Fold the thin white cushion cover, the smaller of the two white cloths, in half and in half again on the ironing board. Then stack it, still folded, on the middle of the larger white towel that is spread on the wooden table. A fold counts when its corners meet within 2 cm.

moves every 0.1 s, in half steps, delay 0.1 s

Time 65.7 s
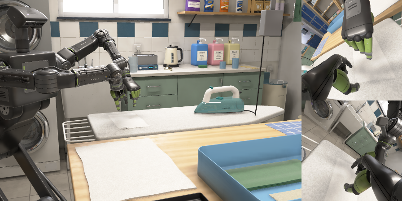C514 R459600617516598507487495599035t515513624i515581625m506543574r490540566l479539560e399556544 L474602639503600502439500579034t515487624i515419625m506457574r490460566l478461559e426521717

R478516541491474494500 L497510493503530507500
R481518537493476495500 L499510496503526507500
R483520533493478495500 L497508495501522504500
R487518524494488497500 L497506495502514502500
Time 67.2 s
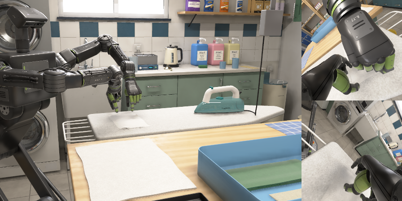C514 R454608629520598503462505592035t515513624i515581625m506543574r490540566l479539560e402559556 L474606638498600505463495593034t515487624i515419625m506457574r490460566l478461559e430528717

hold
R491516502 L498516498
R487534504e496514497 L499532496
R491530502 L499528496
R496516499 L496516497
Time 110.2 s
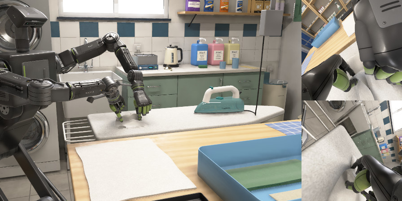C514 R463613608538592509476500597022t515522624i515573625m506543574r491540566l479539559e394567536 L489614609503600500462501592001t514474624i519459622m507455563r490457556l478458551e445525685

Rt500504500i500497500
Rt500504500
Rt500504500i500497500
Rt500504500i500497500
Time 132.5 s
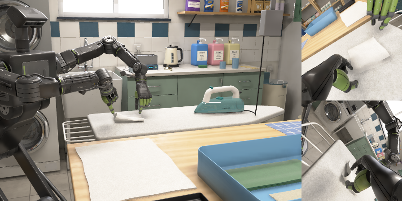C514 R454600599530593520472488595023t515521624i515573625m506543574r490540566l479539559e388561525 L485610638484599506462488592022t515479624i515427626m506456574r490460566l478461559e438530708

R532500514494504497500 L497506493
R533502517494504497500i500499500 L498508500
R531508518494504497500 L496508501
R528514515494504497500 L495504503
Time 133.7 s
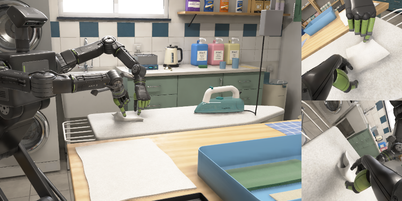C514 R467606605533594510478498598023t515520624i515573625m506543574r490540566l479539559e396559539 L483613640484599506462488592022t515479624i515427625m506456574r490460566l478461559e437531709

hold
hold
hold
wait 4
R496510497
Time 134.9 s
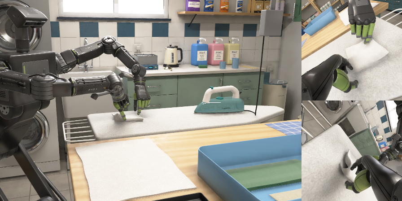C514 R467611605533594510478498598023t515520624i515573625m506543574r490540566l479539559e396562539 L483612640484599506462488592022t515479624i515428625m506456574r490460566l478461559e437531710

R496518499
R496510499
R496506499t500505500i500496500
R498502502
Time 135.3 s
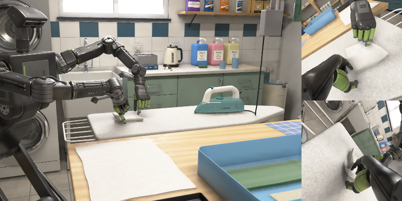C514 R467614605533594510478497598023t515520624i515573625m506543574r490540566l479539559e396565539 L483612640484599506462488592022t515479624i515428625m506456574r490460566l478461559e437531710

R497502504i500495500
R497502507t501505500i500495500
R497502507t501505500i500495500
R495502507t501505500i500495500
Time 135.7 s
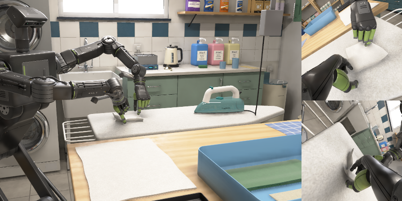C514 R467615606533594510478498598017t514524624i515568625m506543574r490540566l479539559e396565539 L483612640484599506462488592022t515479624i515428625m506456574r490460566l478461559e437531710

R495502507t501505500i500495500
R497502506t501505500i500495500
R497502507t501505500i500495500
R495502507t501505500i500495500
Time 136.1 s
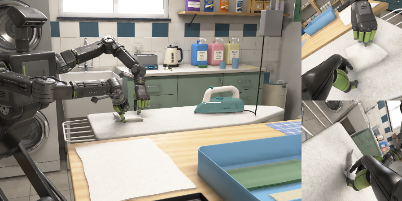C514 R467614608533594510478498598009t514529625i515562626m506543574r490540566l479539559e396565540 L483612640484599506462488592022t515479624i515428625m506456574r490460566l478461559e437531710

R495502507t501506500i501495500
R495500505t501506500i501495500
R495500507t501507500i501494500
R495500507t501508499i501493499
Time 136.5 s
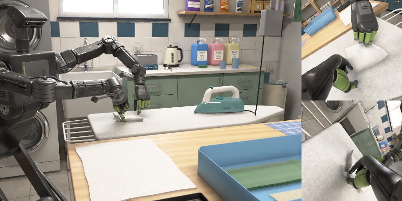C514 R467614609533594510478498598003t514533625i516558626m506543574r490540566l479539559e396565540 L483612640484599506462488592022t515479624i515428625m506456574r490460566l478461559e437531710

R495498507t501508499i501493499
Rt501509499i501493499
hold
Rt501504499
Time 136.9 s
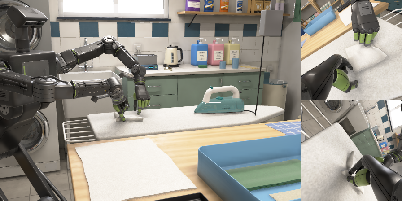C514 R466614610533594510478498598000t515537626i517553626m506543574r490540566l479539559e397565541 L483612640484599506462488592022t515479624i515428625m506456574r490460566l478461559e437531710

Rt501512496i501490497m500500499r500500499
Rt502520493i503483494m500500497r500500497l500500497
Rt503526490i504478490l501500497
Rm500500497r500500497
Rm500500497r500500497l501501498
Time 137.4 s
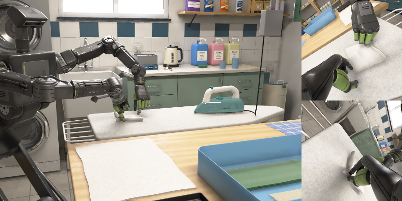C514 R466614610533594510478498598000t514537625i517551626m506543571r490540563l479539557e397565541 L483612640484599506462488592022t515479624i515428625m506456574r490460566l478461559e437531710

Rm500500497l501501498
Rm500500497r500500497l500500498
Rm500500497r500500497l500500498 L498496502
Rm500500497l500500498 L503486505498500498500
R498498502m500500497r500501497l500501498 L512474510494498497500
R498488502m500500497l500501498 L527466519493494495500
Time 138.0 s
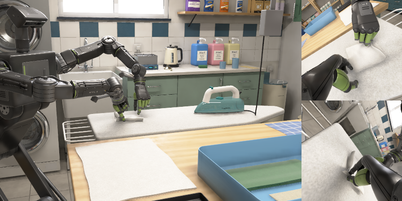C514 R466614610533594510478498598000t514538625i517551626m506543567r490540559l479540553e397565541 L484612641485599506462489592022t515479624i515428625m506456574r490460566l478461559e436531710

R498476502502500500500m500501498e504484503 L537462528491494494500
R499464504m500501498r499501499l500501499 L544464535491494494500
R503456507504500499500m500501499 L545470539491494494500
R504450511m500501499r500502499 L547474540491494494500
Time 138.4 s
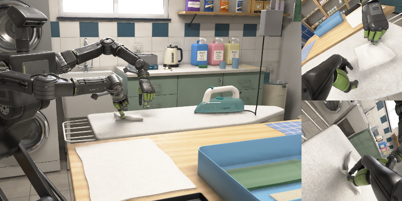C514 R466610611533594510478497598000t515538625i517551626m506544564r490541557l478541552e397562541 L492604646488599499458496591022t515479624i515428625m506456574r490460566l478461559e434533715

R504450511504500499500 L549476542491494494500
R504450513504500499500 L549480542491494494500
R503452515504502499500 L547482542491494494500
R505454517504502499500r499501500 L545482541491494494500
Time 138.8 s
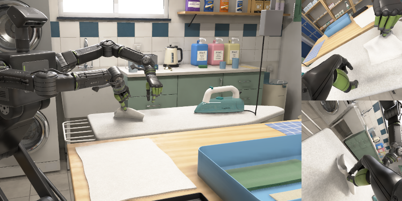C514 R468600613534593514478494597000t514538625i517551626m506545563r490543556l478542551e398558543 L503600655493599491454504589022t515479624i515428625m506456574r490460566l478461559e433537717

R507454518504500499500e510478522 L543484541491494494500
R508454520504500499500e511474529 L534490533493494495500
R508456522504500499500e510476531 L526492523493494495500
R508458522504500499500e510476532 L512492512
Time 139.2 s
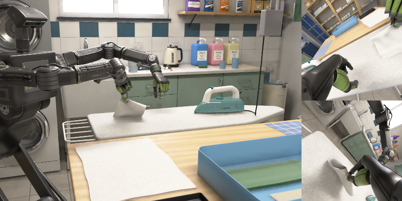C514 R470590618534593516479491597000t514538625i517552626m506545563r490543556l478542551e399553546 L513597664497599484450512586022t515479624i515428625m506456574r490460566l478461559e435540717

R510458524504500499500e511470539
R509460526504500499500e509472540
R511462529504500499500
R511466529
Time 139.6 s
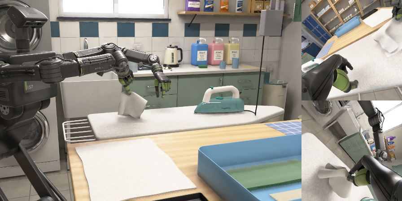C514 R473582623534592519479488597000t514538625i517551626m506545563r490543556l478542551e401547553 L515597665499598482449515585022t515479624i515428625m506456574r490460566l478461559e435541717

R511470529502500498500
R510476524504500499500
R506482520504500499500
R502490511
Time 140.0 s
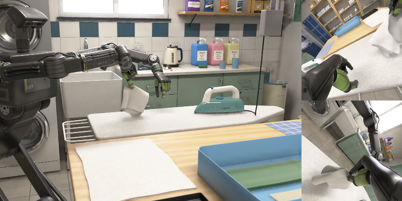C514 R476576630534591521478486597000t514538625i517551626m506545563r490543556l478542551e402545562 L515597666499598482449515585022t515479624i515428625m506456574r490460566l478461559e435541717

hold
hold
hold
hold
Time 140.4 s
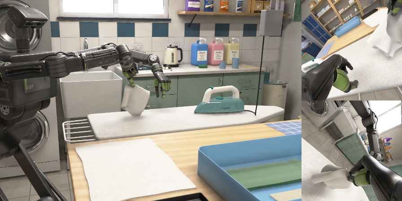C514 R477575631535591522478485596000t514538625i517551626m506545563r490543556l478542551e402545565 L515597665499598482449515585022t515479624i515428625m506456574r490460566l478461559e435541717

hold
L498498500
hold
hold
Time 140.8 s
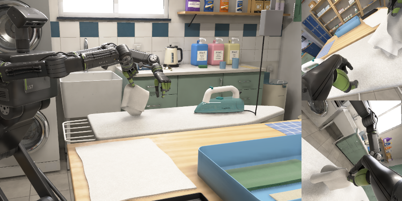C514 R477575631535591522478485596000t514538625i517551626m506545563r490543556l478542551e402545565 L515597666499598482449515585022t515479624i515428625m506456574r490460566l478461559e435541717

hold
hold
hold
hold
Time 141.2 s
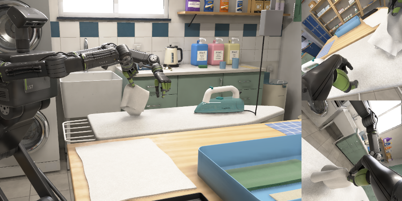C514 R477575631535591522478485596000t514538625i517551626m506545563r490543556l478542551e402545565 L515597665499598482449515585022t515479624i515428625m506456574r490460566l478461559e435541717

hold
hold
hold
hold
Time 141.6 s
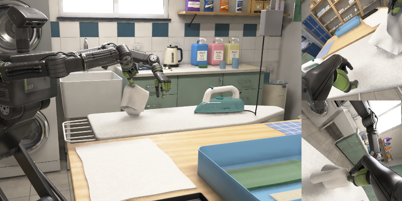C514 R477575631535591522478485596000t514538625i517551626m506545563r490543556l478542551e402545565 L515597665499598482449515585022t515479624i515428625m506456574r490460566l478461559e435541717

hold
hold
hold
hold
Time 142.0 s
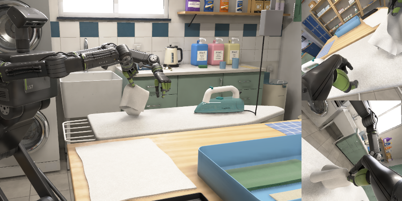C514 R477575631535591522478485596000t514538625i517551626m506545563r490543556l478542551e402545565 L515597665499598482449515585022t515479624i515428625m506456574r490460566l478461559e435541717

hold
hold
hold
hold
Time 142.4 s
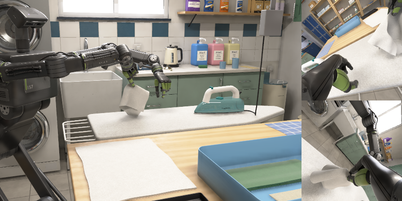C514 R477575631535591522478485596000t514538625i517551626m506545563r490543556l478542551e402545565 L515597665499598482449515585022t515479624i515428625m506456574r490460566l478461559e435541717

hold
hold
hold
hold
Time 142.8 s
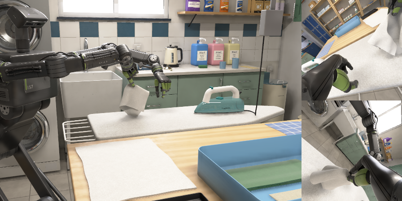C514 R477575631535591522478485596000t514538625i517551626m506545563r490543556l478542551e402545565 L515597665499598482449515585022t515479624i515428625m506456574r490460566l478461559e435541717

hold
hold
hold
hold
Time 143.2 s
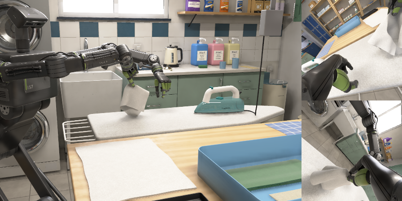C514 R477575631535591522478485596000t514538625i517551626m506545563r490543556l478542551e402545565 L515597665499598482449515585022t515479624i515428625m506456574r490460566l478461559e435541717

hold
hold
hold
hold
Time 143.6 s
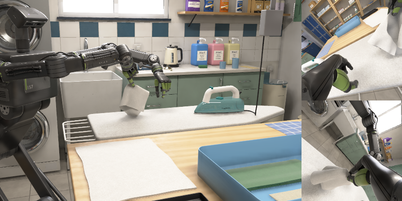C514 R477575631535591522478485596000t514538625i517551626m506545563r490543556l478542551e402545565 L515597665499598482449515585022t515479624i515428625m506456574r490460566l478461559e435541717

hold
hold
hold
hold
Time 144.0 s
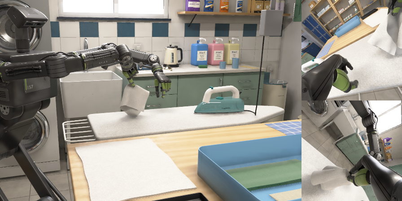C514 R477575631535591522478485596000t514538625i517551626m506545563r490543556l478542551e402545565 L515597665499598482449515585022t515479624i515428625m506456574r490460566l478461559e435541717

hold
hold
hold
hold
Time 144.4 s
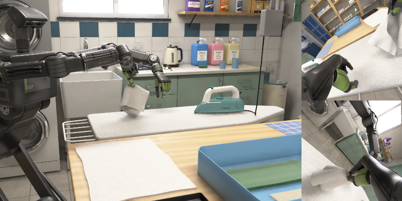C514 R477575631535591522478485596000t514538625i517551626m506545563r490543556l478542551e402545565 L515597665499598482449515585022t515479624i515428625m506456574r490460566l478461559e435541717

hold
hold
hold
hold
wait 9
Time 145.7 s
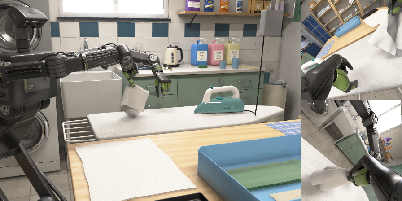C514 R477575631535591522478485596000t514538625i517551626m506545563r490543556l478542551e402545565 L515597665499598482449515585022t515479624i515428625m506456574r490460566l478461559e435541717

hold
hold
hold
hold
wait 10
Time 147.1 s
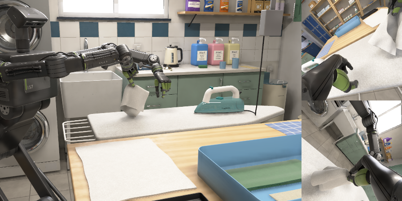C514 R477575631535591522478485596000t514538625i517551626m506545563r490543556l478542551e402545565 L515597665499598482449515585022t515479624i515428625m506456574r490460566l478461559e435541717

hold
hold
hold
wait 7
R492500490
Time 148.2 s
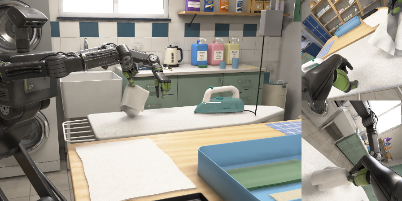C514 R477575631535591522478485596000t514538625i517551626m506545563r490543556l478542551e402545565 L515597665499598482449515585022t515479624i515428625m506456574r490460566l478461559e435541717

R490506480502500500500
R488512469504500501500
R487516463504498501500
R485520462
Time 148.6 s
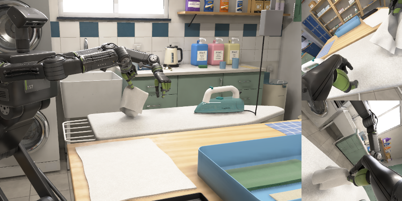C514 R475577627535591524478483596000t514538625i517551626m506545563r490543556l478542551e402546559 L515597665499598482449515585022t515479624i515428625m506456574r490460566l478461559e435541717

R484522464502498500500
R484522466504498501500
R484524466e494516468
R486526467504498501500e490516469
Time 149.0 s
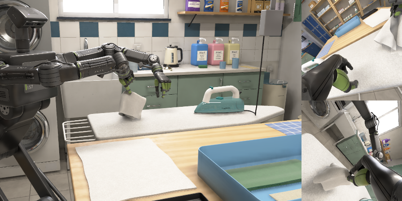C514 R473582619534590526477481595000t514538625i517551626m506545563r490543556l478542551e400551550 L515597665499598482449515585022t515479624i515428625m506456574r490460566l478461559e435541717

R486526467 L494496497
R486528467504498503500 L489498492502500500500
R486526469 L484498487504502501500
R485526471504498501500 L477498479506502503500
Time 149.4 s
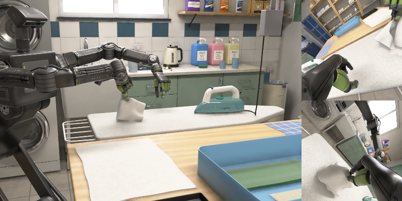C514 R471589612533590529476479595000t514538625i517551626m506545563r490543556l478542551e398555543 L514597664498599483449514585022t515479624i515428625m506456574r490460566l478461559e435540717

R485528471 L472498474506502503500
R488528469504498501500 L471498472506502503500
R488530469 L469498472507502503500
R487530471504498501500 L469498472507504503500
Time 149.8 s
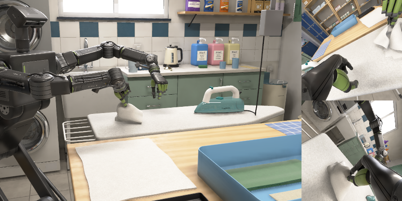C514 R468595606532589531475476594000t514538625i517551626m506545563r490543556l478542551e395561537 L509597659496599487450509586022t515479624i515428625m506456574r490460566l478461559e434538717

R487528471 L471500472506504503500
R487528471502498500500 L472500474506502503500
R487530471502500500500e490518486 L472498476506502503500
R487532471504500501500e489518486 L477498479506502503500
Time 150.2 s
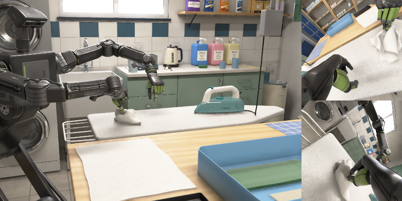C514 R466602600531589534474474593000t514538625i517551626m506545563r490543556l478542551e393566533 L503598654493599493452503588022t515479624i515428625m506456574r490460566l478461559e434535717

R487530471504498501500e492518490 L483498484506502503500
R487528473
R488528475502498500500 L494498497
R490522480
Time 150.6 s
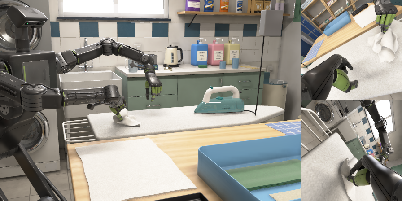C514 R464609594530588536473472592000t514538625i517551626m506545563r490543556l478542551e390570530 L500598651491600496453500588022t515479624i515428625m506456574r490460566l478461559e434533715

R490514486502500500500
R496504491502500500500
hold
hold
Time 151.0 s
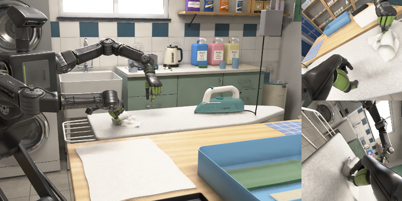C514 R463612592530588537473470592000t514538625i517551626m506545563r490543556l478542551e388573528 L500598651491599495453500588022t515479624i515428625m506456574r490460566l478461559e434533715

hold
R496498499
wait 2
L498496500
L498496502
L497494506500498500500
L497492514502496500500
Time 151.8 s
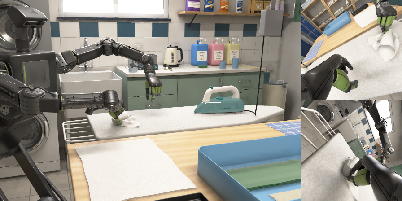C514 R463612592530588537473470592000t514538625i517551626m506545563r490543556l478542551e388573528 L501598651491599495453500588022t515479624i515428625m506456574r490460566l478461559e434533715

L496490520502494500500
L495488526502492500500e488490510
L496486532502490500500
L495484536504488501500
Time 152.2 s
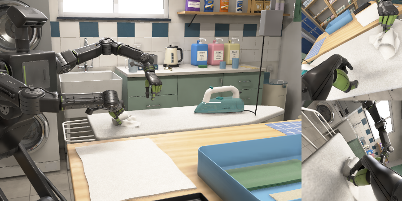C514 R463612592530588537473470592000t514538625i517551626m506545563r490543556l478542551e388573528 L500597656491599496449499586022t515479624i515428625m506456574r490460566l478461559e432533718

L494486542504488501500
L493486546502486502500
L491486547502484502500e477498522
L487488548504482503500e475494522
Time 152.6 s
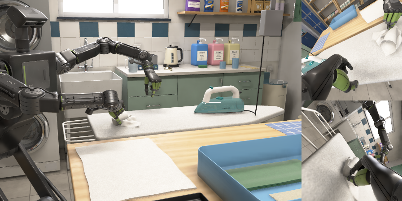C514 R463612592530588537473470592000t514538625i517551626m506545563r490543556l478542551e388573528 L500594665490599496441497581022t515479624i515428625m506456574r490460566l478461559e427533723

L485490548501482504500
L483494546499480506500
L482500543499480506500e472516527
L480502541498480508500e475516524
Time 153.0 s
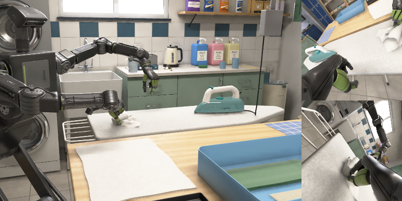C514 R463612592530588537473470592000t514538625i517551626m506545563r490543556l478542551e388573528 L497593675488599495430495572022t515479624i515428625m506456574r490460566l478461559e421534729

L477506534497480507500e475522524
L477510526497482507500e477528522
L476514518496482509500e482532519
L478516508494482509500e487536516
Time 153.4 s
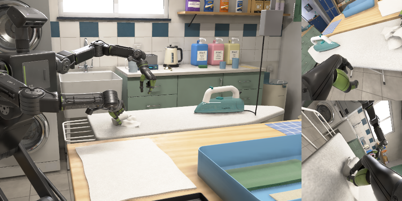C514 R463612592530588537473470592000t514538625i517551626m506545563r490543556l478542551e388573528 L493595683483598490421493561022t515479624i515428625m506456574r490460566l478461559e415539734

L478518498494484509500e487538514
L480518488494488509500e494544509
L482518478492490509500e501550506
L484518466492490509500
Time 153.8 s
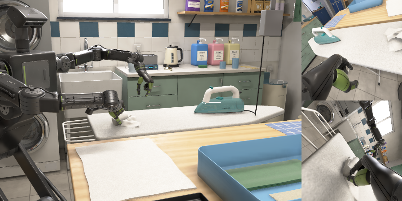C514 R463612592530588537473470592000t514538625i517551626m506545563r490543556l478542551e388573528 L489599683478596483415490552022t515479624i515428625m506456574r490460566l478461559e412547737

L486514457495492507500
L487510449495494507500e518548491
L492502444495496505500e523540486
L494498438497498504500e526536481
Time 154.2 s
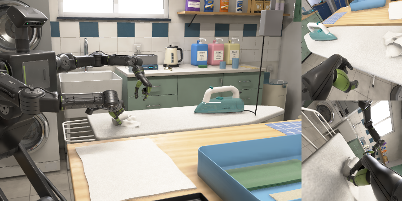C514 R463612592530588537473470592000t514538625i517551626m506545563r490543556l478542551e388573528 L487603674473594477413487547022t515479624i515428625m506456574r490460566l478461559e414557737

L494494434498498502500e528528479
L495490432e531522475
L497482432500500498500e534518472
L495478432501500496500e534512470
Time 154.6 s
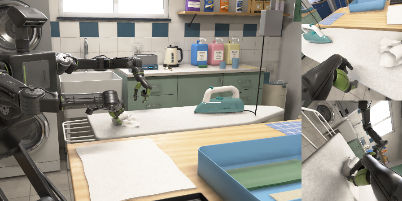C514 R463612592530588537473470592000t514538625i517551626m506545563r490543556l478542551e388573528 L486602660472593475412486546022t515479624i515428625m506456574r490460566l478461559e420563732

L496476434501500494500e532508472
L496474438502500492500e532504470
L495470442503502493500e532496470
L494468446503502493500e530490471
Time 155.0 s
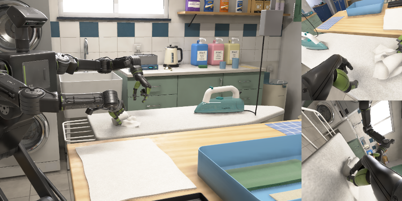C514 R463612592530588537473470592000t514538625i517551626m506545563r490543556l478542551e388573528 L486598646475594476412488546022t515479624i515428625m506456574r490460566l478461559e427565726

L495468450504500491500e528488473
L495468454504500491500e525484474
L493470460504500491500e523484474
L495472464502500490500e518484479
